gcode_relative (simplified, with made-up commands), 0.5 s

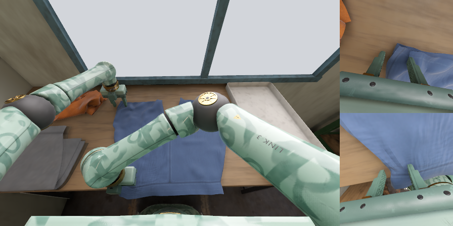R 243 164 796, -1 0 -100, 3 -100 0, 49. L 626 277 801, 0 0 -100, 3 -100 0, 50. Base. Head 0 52. Camera 160 0 1321, 62 0 -79, 0 -100 0

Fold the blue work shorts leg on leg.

T1 G91 G1 X0.6 Y0.1 Z-2.0
T2 G91 G1 X0.5 Y-0.1 Z-7.3
